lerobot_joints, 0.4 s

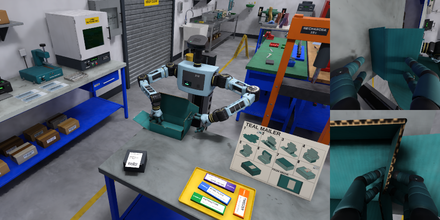R joints 77 33 -83 90 -100 86 -37, 501 -106 16, 1 6 -100, 6 -100 -6, 0, tips 19 -4 130, 19 9 127, -19 5 125, -19 -9 129. L joints 98 68 -110 98 -34 56 -81, 478 183 107, 5 -81 -59, 4 -58 81, 85, tips 19 50 131, 19 -51 132, -19 -51 131, -19 50 131. Torso joints 629. Base. Camera 1651 610 950, -75 -42 -51, -50 86 2
{"right_j1.pos": 76.6, "right_j2.pos": 32.7, "right_j3.pos": -83.2, "right_j4.pos": 90.1, "right_j5.pos": -99.8, "right_j6.pos": 86.3, "right_j7.pos": -37.0, "right_grip.pos": 0, "right_thumb_x.pos": 18.6, "right_thumb_y.pos": -4.0, "right_thumb_z.pos": 130.2, "right_index_x.pos": 18.6, "right_index_y.pos": 9.4, "right_index_z.pos": 126.7, "right_middle_x.pos": -18.6, "right_middle_y.pos": 4.7, "right_middle_z.pos": 125.0, "right_ring_x.pos": -18.6, "right_ring_y.pos": -9.0, "right_ring_z.pos": 128.7, "left_j1.pos": 97.7, "left_j2.pos": 68.3, "left_j3.pos": -109.9, "left_j4.pos": 98.3, "left_j5.pos": -33.7, "left_j6.pos": 56.1, "left_j7.pos": -80.9, "left_grip.pos": 76, "left_thumb_x.pos": 18.7, "left_thumb_y.pos": 49.8, "left_thumb_z.pos": 131.1, "left_index_x.pos": 18.6, "left_index_y.pos": -51.1, "left_index_z.pos": 131.5, "left_middle_x.pos": -18.6, "left_middle_y.pos": -51.2, "left_middle_z.pos": 131.4, "left_ring_x.pos": -18.6, "left_ring_y.pos": 50.2, "left_ring_z.pos": 131.3, "t1.pos": 629.2, "forward.pos": 0.0, "left.pos": 0.0, "turn_left.pos": 0.0}

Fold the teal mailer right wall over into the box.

{"right_j1.pos": 75.9, "right_j2.pos": 32.1, "right_j3.pos": -83.9, "right_j4.pos": 88.9, "right_j5.pos": -100.2, "right_j6.pos": 85.9, "right_j7.pos": -37.3, "right_grip.pos": 0, "right_thumb_x.pos": 17.9, "right_thumb_y.pos": 8.9, "right_thumb_z.pos": 124.1, "right_index_x.pos": 18.6, "right_index_y.pos": -4.9, "right_index_z.pos": 120.3, "right_middle_x.pos": -18.6, "right_middle_y.pos": -8.6, "right_middle_z.pos": 118.1, "right_ring_x.pos": -18.6, "right_ring_y.pos": 7.1, "right_ring_z.pos": 120.4, "left_j1.pos": 107.5, "left_j2.pos": 50.6, "left_j3.pos": -118.1, "left_j4.pos": 98.0, "left_j5.pos": -47.3, "left_j6.pos": 49.9, "left_j7.pos": -59.2, "left_grip.pos": 54, "left_thumb_x.pos": 18.7, "left_thumb_y.pos": 37.4, "left_thumb_z.pos": 119.8, "left_index_x.pos": 18.6, "left_index_y.pos": -39.3, "left_index_z.pos": 122.6, "left_middle_x.pos": -18.6, "left_middle_y.pos": -38.3, "left_middle_z.pos": 121.3, "left_ring_x.pos": -18.6, "left_ring_y.pos": 37.5, "left_ring_z.pos": 120.1, "t1.pos": 628.0, "forward.pos": -0.1, "left.pos": 0.0, "turn_left.pos": 0.0}
